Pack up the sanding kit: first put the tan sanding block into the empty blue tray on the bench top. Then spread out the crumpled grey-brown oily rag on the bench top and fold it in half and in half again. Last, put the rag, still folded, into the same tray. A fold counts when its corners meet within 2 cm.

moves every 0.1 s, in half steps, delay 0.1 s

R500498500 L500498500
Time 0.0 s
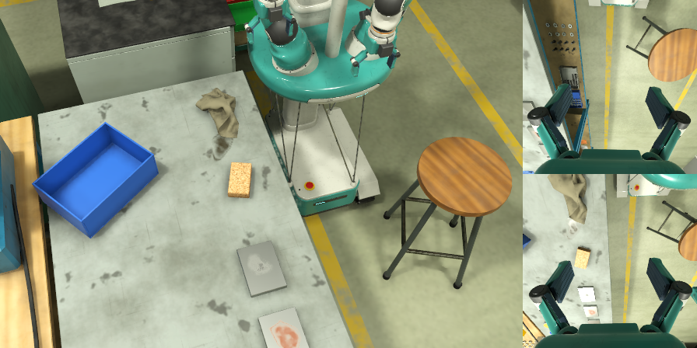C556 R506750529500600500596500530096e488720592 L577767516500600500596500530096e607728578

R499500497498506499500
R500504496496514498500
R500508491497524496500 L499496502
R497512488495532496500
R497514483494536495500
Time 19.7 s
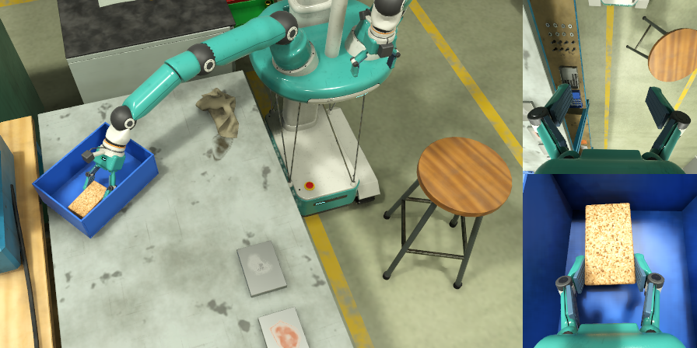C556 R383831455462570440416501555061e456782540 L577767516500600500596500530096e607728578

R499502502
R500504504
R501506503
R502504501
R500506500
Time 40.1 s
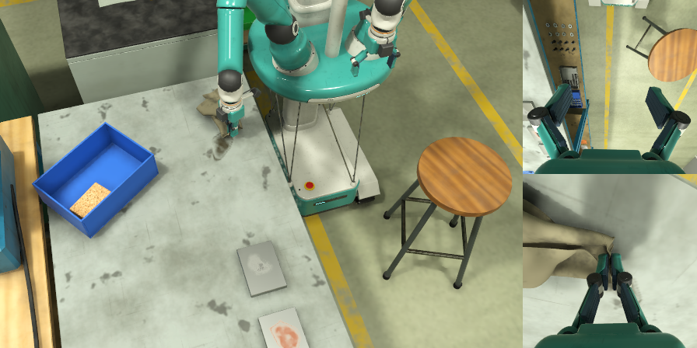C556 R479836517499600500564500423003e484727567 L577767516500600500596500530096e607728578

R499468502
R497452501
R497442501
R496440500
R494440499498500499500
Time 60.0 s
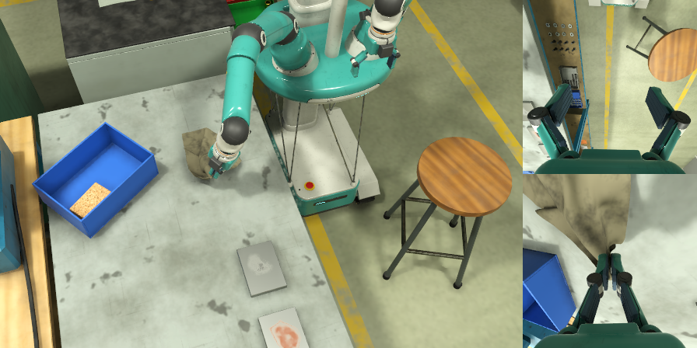C556 R469819465473596512579529446003e492753529 L577767515500600500596500530096e607728578

R520514467496506494500
R521512466495506496500
R519512469495504496500
R517510475495504496500
R512506479
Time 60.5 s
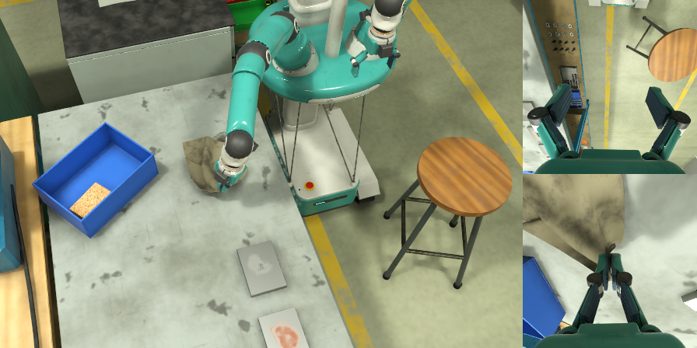C556 R475824456479597510578523441003e496763522 L577767515500600500596500530096e607728578

R510504485499502497500
R505500494499502497500
hold
hold
hold
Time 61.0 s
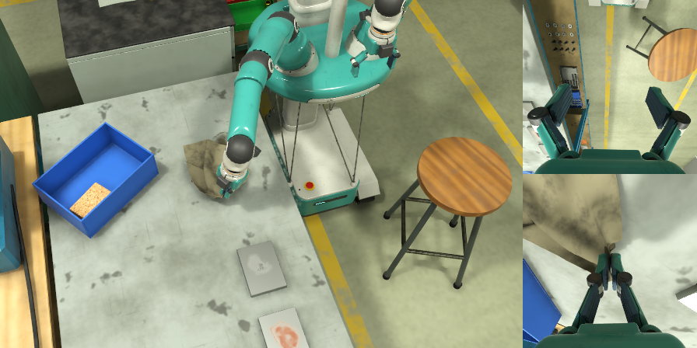C556 R476825453481598509577520440003e497768519 L577767515500600500596500530096e607728578

hold
R510498502500498500500
R523500509502496501500
R534502512501494503500
R540504514502492501500
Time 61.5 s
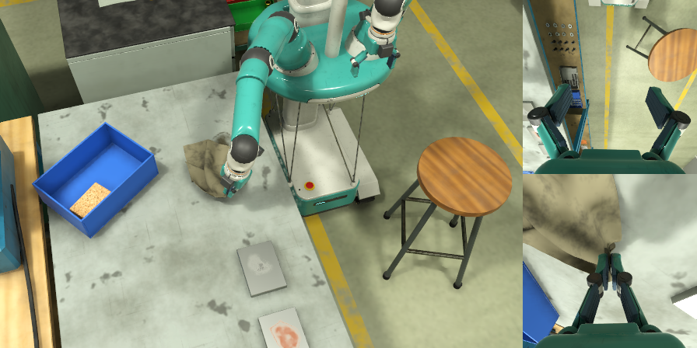C556 R480826454480598509578521441003e498766520 L577767515500600500596500530096e607728578

R541506515502492501500
R539506516502492501500
R539508516502492501500
R539512516503492499500
R535514519503492499500
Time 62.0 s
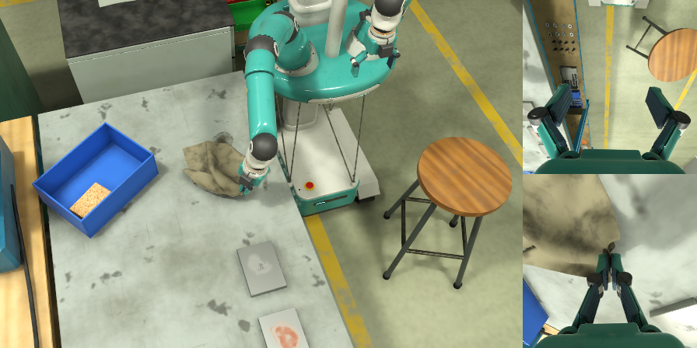C556 R491829458478597509582523448003e501758523 L577767515500600500596500530096e607728578

R532514522503492499500
R525514523502494501500
R517512519502496501500
R513508515500496500500
R510506511
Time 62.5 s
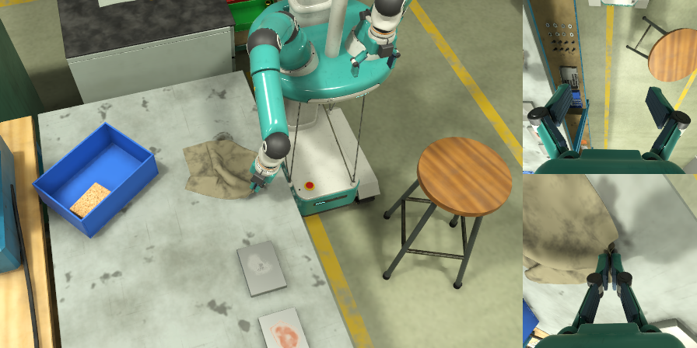C556 R498833463477597509585524453003e503754525 L577767515500600500596500530096e607728578

R506500507501498498500
hold
R500496500
hold
R499496502499500502537
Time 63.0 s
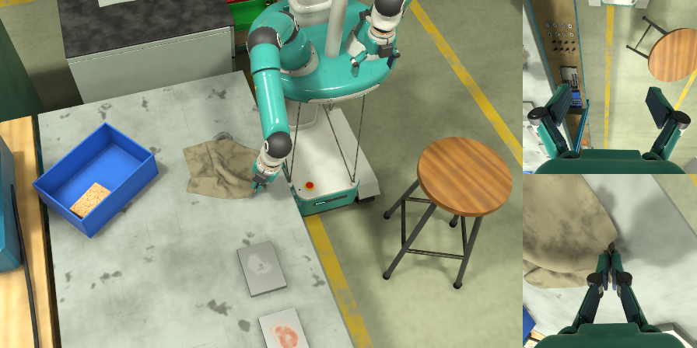C556 R499834464478597509586524455003e503753526 L577767515500600500596500530096e607728578

R499496502
hold
hold
hold
hold
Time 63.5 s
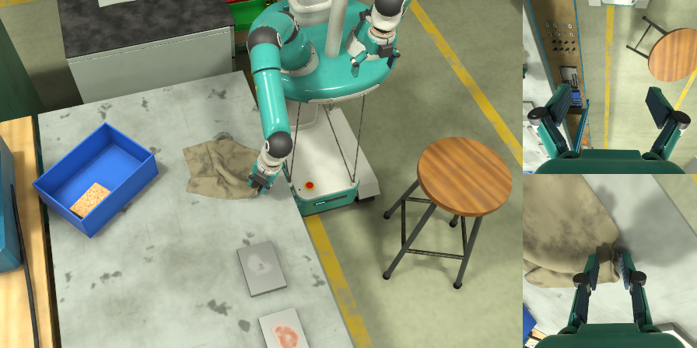C556 R499834465477597509586524455037e503753526 L577767515500600500596500530096e607728578

R500494500
R504476495
R510458494
R505442498
R496434505
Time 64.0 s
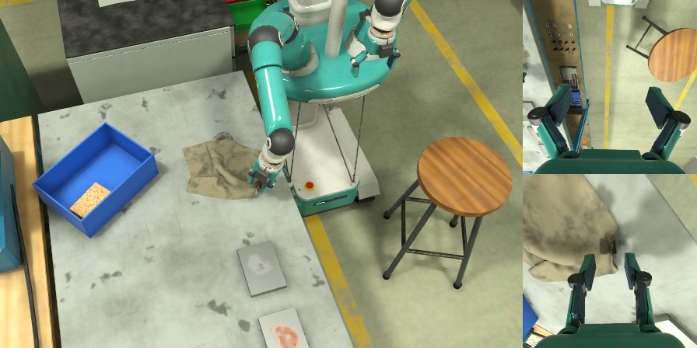C556 R500828463477597509586524455040e504752526 L577767515500600500596500530096e607728578

R489436508
R489444510
R495466506
hold
hold
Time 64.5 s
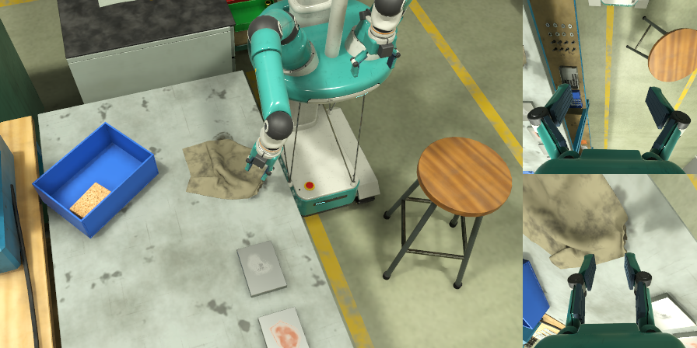C556 R498816465477597509586524454040e503747530 L577767516500600500596500530096e607728578

R499498502
R498496504
R497494507501492498500
R495492515503482495503
R493490523503474493503
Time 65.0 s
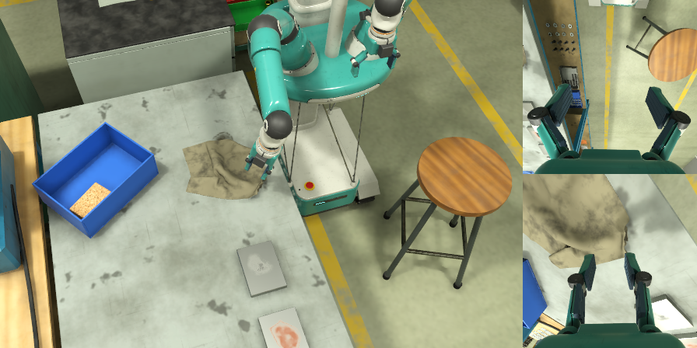C556 R498815466478597508589523461040e502745532 L577767515500600500596500530096e607728578

R492488527503468493503
R490490531505466494496
R492492531505466494500
R494492531503466493500
R495490529503466493500
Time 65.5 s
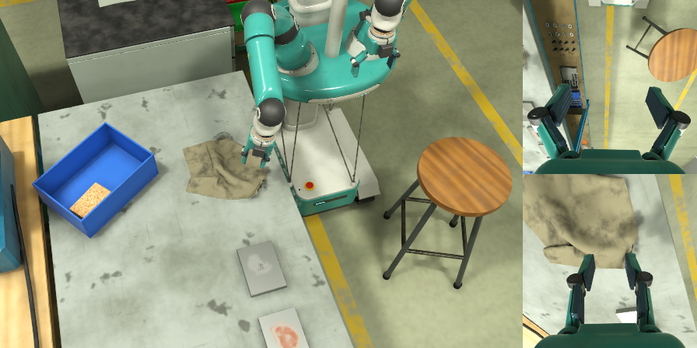C556 R496814473482598506598519489039e499740538 L577767515500600500596500530096e607728578

R494492531503466493500
R493496532504468491500
R492496531506468492500
R491496529505466494500
R491498529503466495503
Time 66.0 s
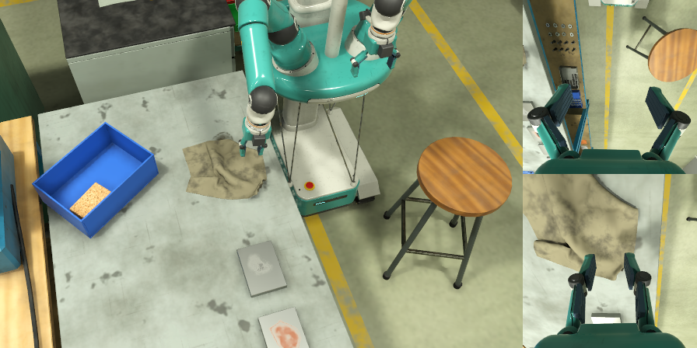C556 R494813482487599505597511521039e495734546 L577767515500600500596500530096e607728578

R491498529501466494503
R491500529501466494503
R493502530501466494496
R493504530501466494500
R491506529501466494500
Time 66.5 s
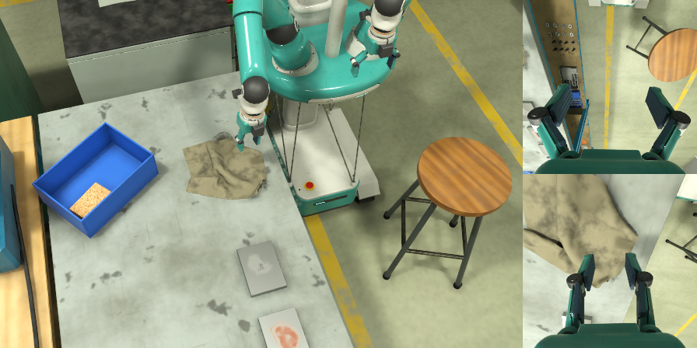C556 R491814489492600503585506552040e492730554 L577767515500600500596500530096e607728578

R491508529500466496500
R492510527500466496500
R492512527501466494500
R492512527501468494500
R492510525500470496503
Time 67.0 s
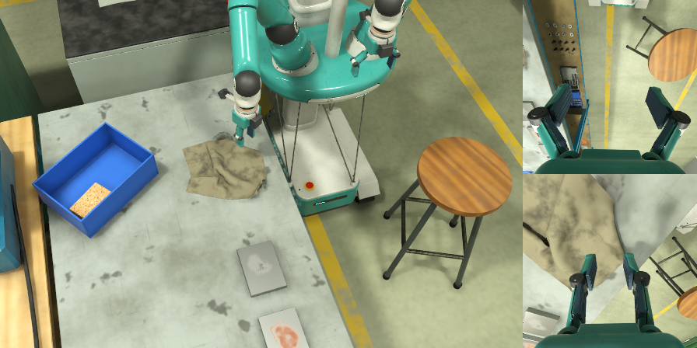C556 R489818497497600501564501577037e489728560 L577767515500600500596500530096e607728578

R493508523500474496500
R494508517500480496500
R495504511499484497500
R497500505500492500496
R499496502500498500500
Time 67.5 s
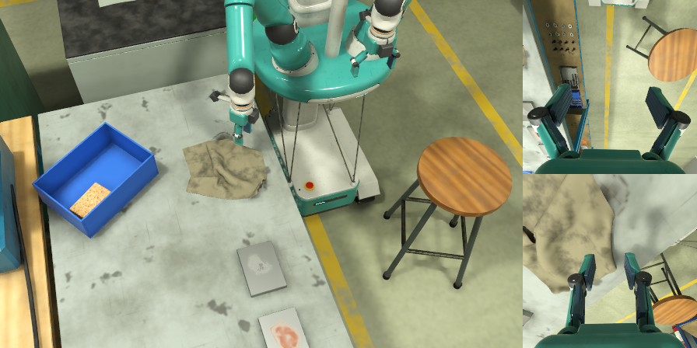C556 R487821501500600500547500588040e488726564 L577767515500600500596500530096e607728578

hold
hold
R499498502
hold
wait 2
R497506501
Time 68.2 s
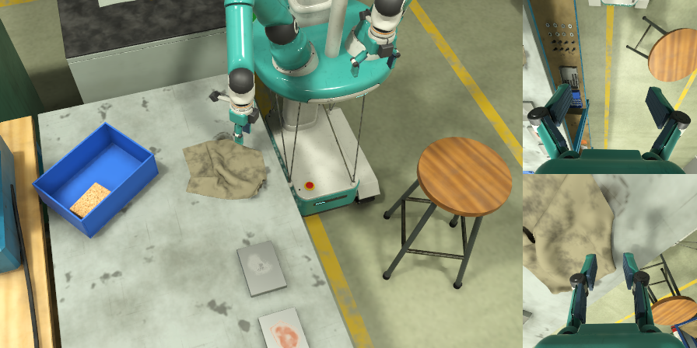C556 R487821501500600500547500589036e488726564 L577767515500600500596500530096e607728578

R495516502
R495528502
R495536502
R496540503
R496538503
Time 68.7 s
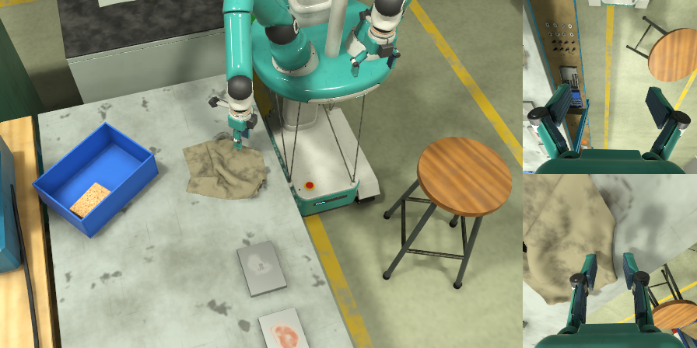C556 R486829502500600500547500589036e487728561 L577767515500600500596500530096e607728578

R499528502
R500518500
hold
hold
hold
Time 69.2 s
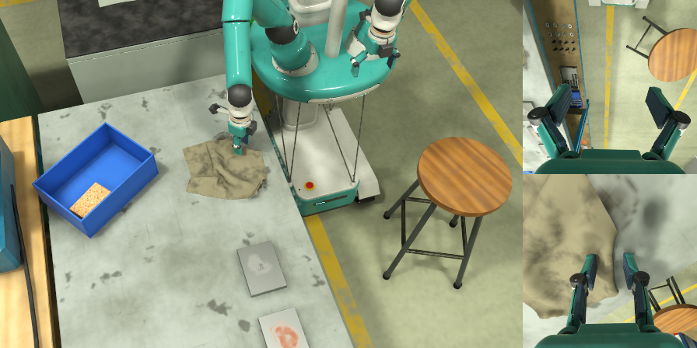C556 R486835502500600500546500589036e486731557 L577767515500600500596500530096e607728578

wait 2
R500500500
hold
R501502503
R501502503
R499502502
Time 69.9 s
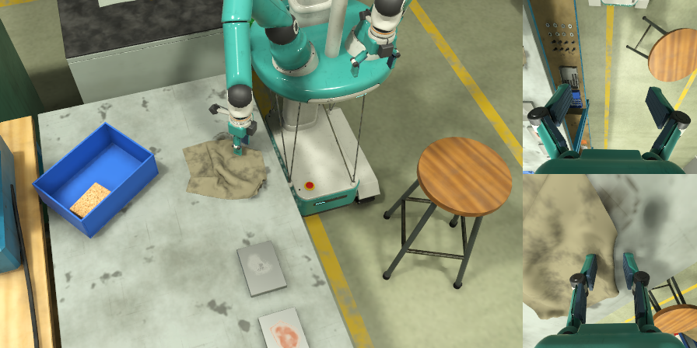C556 R486836502500600500547500589036e486731557 L577767515500600500596500530096e607728578

R500502500500500500494
hold
hold
R501502503501500498504
R500502504503500499504
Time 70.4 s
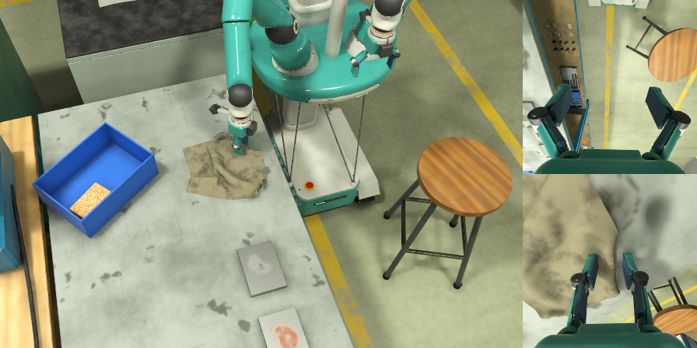C556 R486836501500600499547501588031e486731557 L577767516500600500596500530096e607728578

hold
R501504503503500499505
R501502503
R501502503503498499492
hold
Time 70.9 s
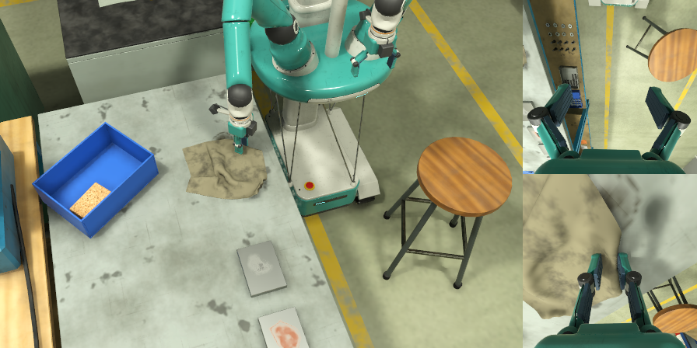C556 R486836501500600499547501588021e486731557 L577767516500600500596500530096e607728578

R501502503500500500492
R501502503500500500505
hold
R501502503503500499504
hold
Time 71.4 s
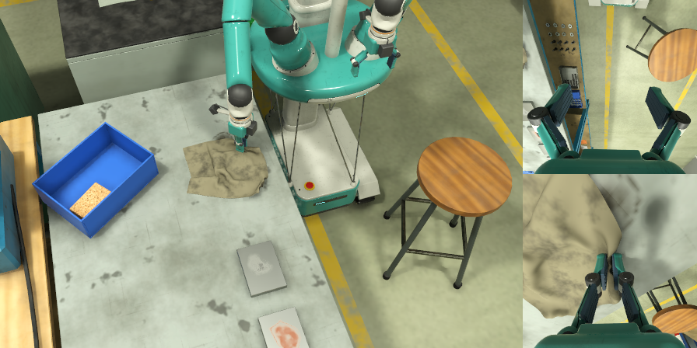C556 R486836502500600499547501589009e486731557 L577767516500600500596500530096e607728578

R499502502
hold
hold
hold
hold
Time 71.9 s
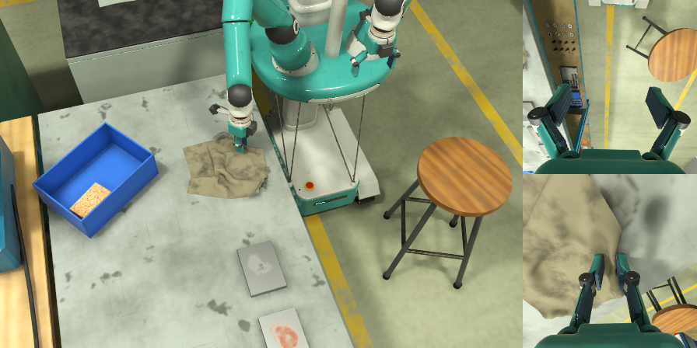C556 R486836502500600500547500588018e486731557 L577767516500600500596500530096e607728578

hold
hold
hold
hold
hold
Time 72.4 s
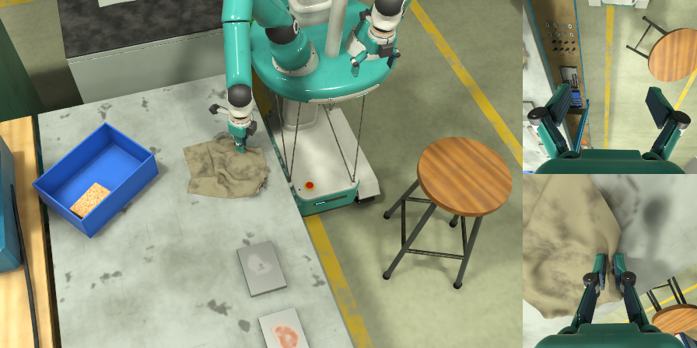C556 R486836502500600499547500588011e486731557 L577767516500600500596500530096e607728578

hold
hold
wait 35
R501502503500500500496
hold
hold
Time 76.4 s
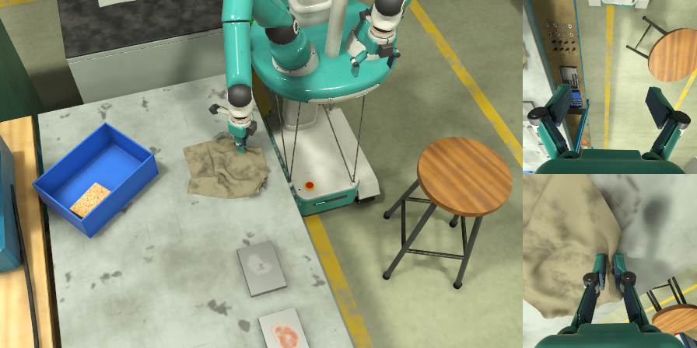C556 R486836502500600499547501588011e486731557 L577767516500600500596500530096e607728578

hold
hold
hold
hold
hold
hold
R499502502
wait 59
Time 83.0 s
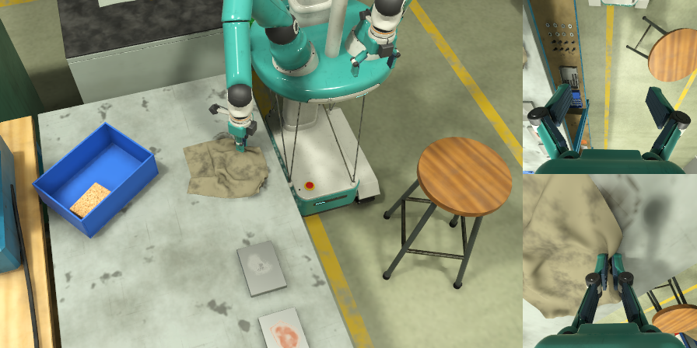C556 R486836501500600499547501588006e486731557 L577767516500600500596500530096e607728578

hold
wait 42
R500498504
R500490504
R503478504
R506470505
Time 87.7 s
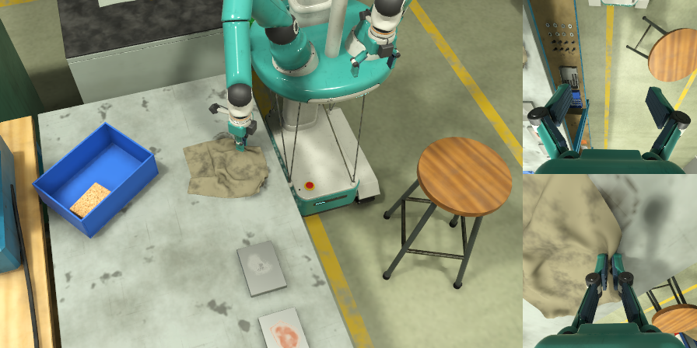C556 R486835502500600499547500588006e486730557 L577767515500600500596500530096e607728578

R505478504
hold
hold
hold
hold
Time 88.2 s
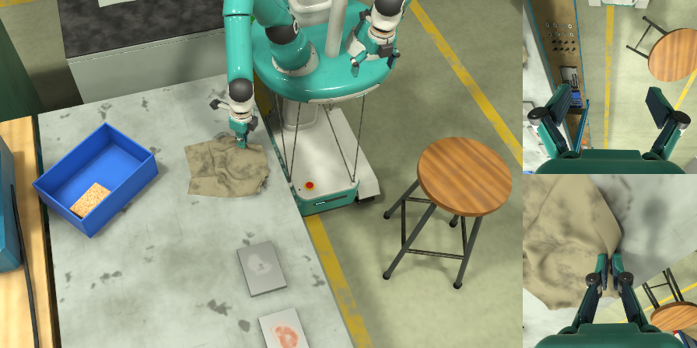C556 R487831502500600500547500588006e487729560 L577767515500600500596500530096e607728578

R507490508500506500500
R515482514500512500500
R523474517500516500500
R528472520502520501500
R532480522503522499490
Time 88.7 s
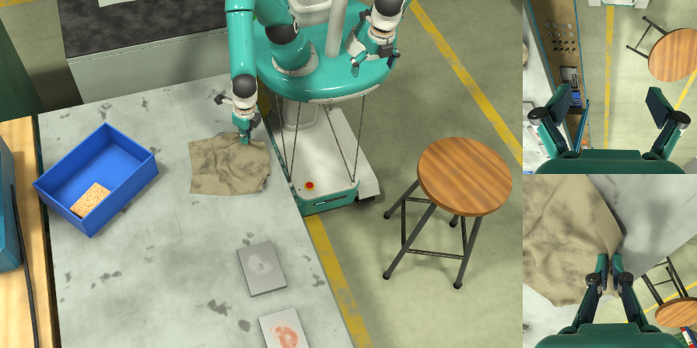C556 R490828505500600499554500584006e488727563 L577767515500600500596500530096e607728578

R533488520501524498500
R534494521500524500500
R534494521500524500500
R536496522500524500500
R536498522500524500500
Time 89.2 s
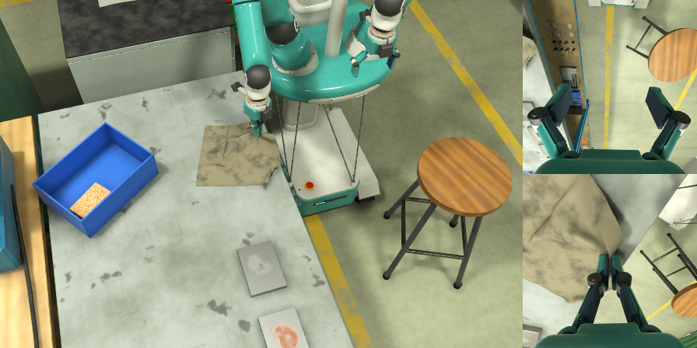C556 R499826511500600500571500570002e490724567 L577767515500600500596500530096e607728578

R536496522501524498500
R537496520501522498500
R536498517500520500500
R533498514500518500500
R526496510500516500500
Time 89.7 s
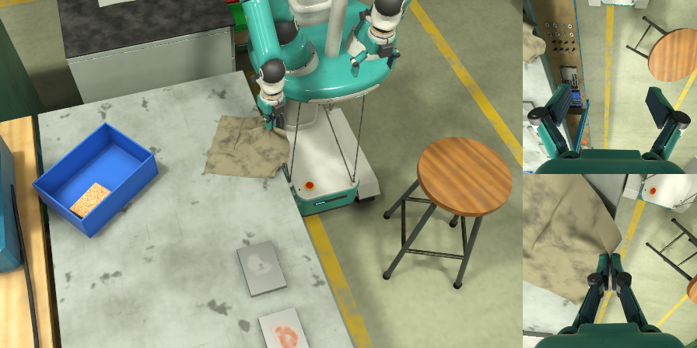C556 R509826516500600500585500553002e492723569 L577767516500600500596500530096e607728578

R520496509501512498500
R511496505
hold
hold
hold
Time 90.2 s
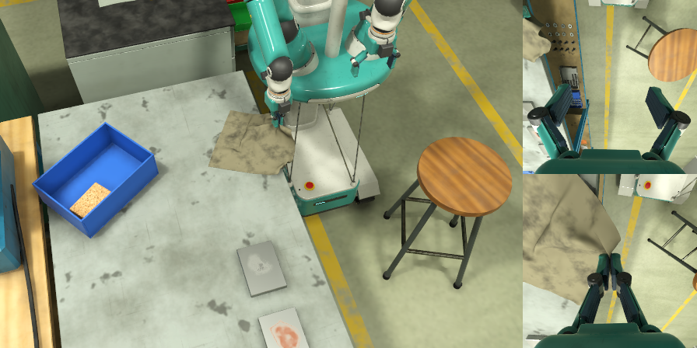C556 R514826518500600501589499546002e493722570 L577767515500600500596500530096e607728578

R505502503
R510508502
R510514502
R509520504
R507522503
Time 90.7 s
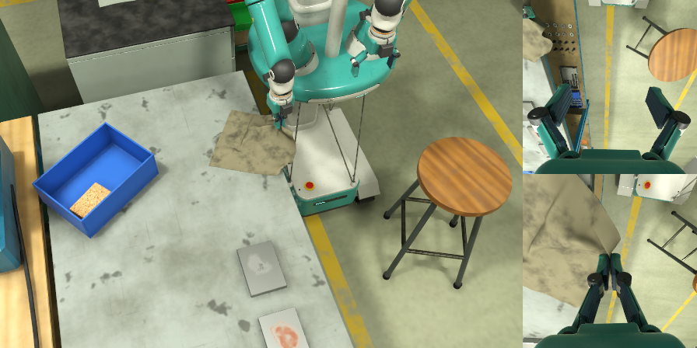C556 R516829518500600501589499546002e493723568 L577767515500600500596500530096e607728578

R504522502
R502516501
R500510500
hold
hold
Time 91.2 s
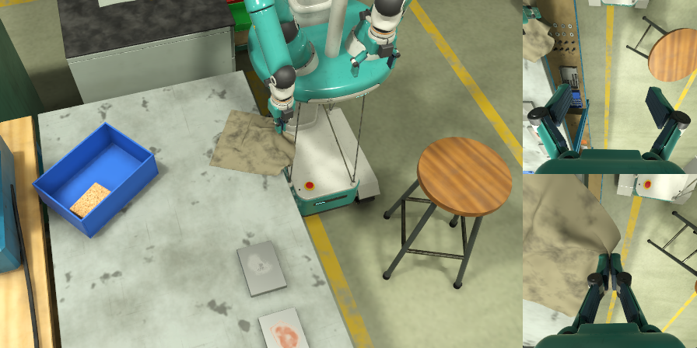C556 R516834518500600501589499546002e494724563 L577767515500600500596500530096e607728578

R500496500
hold
R500498500500500500528
hold
hold
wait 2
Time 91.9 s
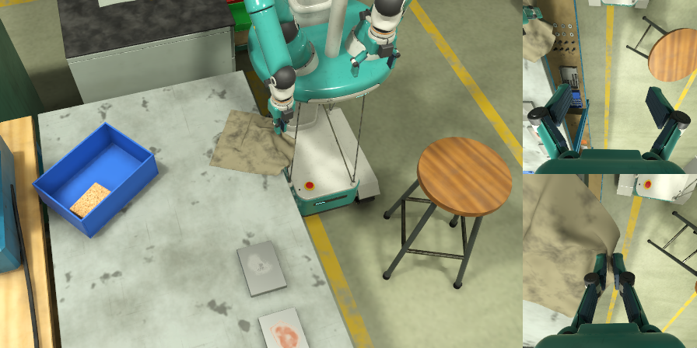C556 R516834518500600501589499546014e494724563 L577767515500600500596500530096e607728578

hold
R499492502499500502506
R501476503
R503460504500500500505
R498448499
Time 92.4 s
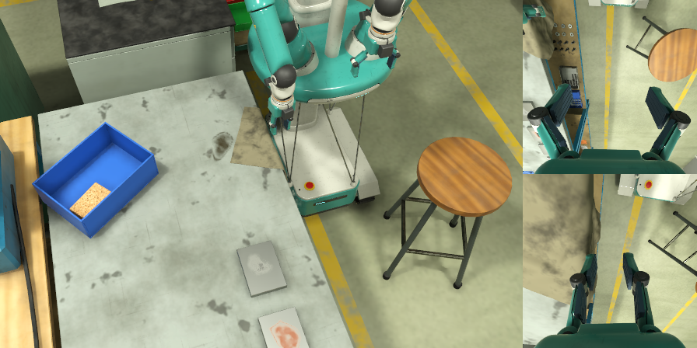C556 R516832518499600500589500546036e494724565 L577767515500600500596500530096e607728578

R494442493
R491440491
R487446494
R492468498
R498488499
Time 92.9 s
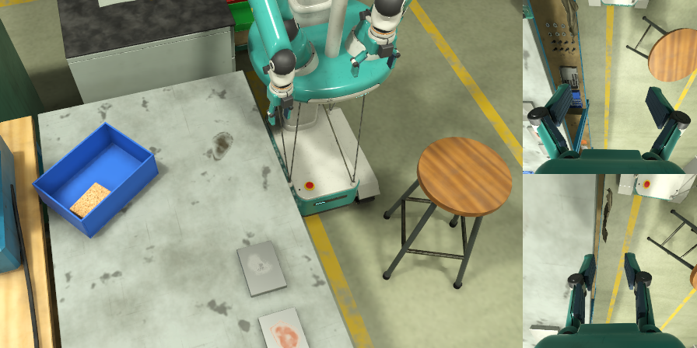C556 R515818517500600500589500546040e493721574 L577767515500600500596500530096e607728578

hold
R500498500
hold
hold
hold
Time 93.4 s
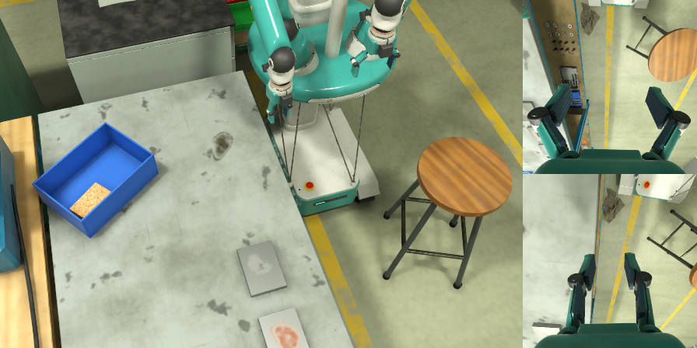C556 R514817517500600501589500546040e493721574 L577767515500600500596500530096e607728578

R497498501
hold
hold
hold
R509500500500492500500 L513496506500498500500
R516506499501484498500 L525496512499496502495
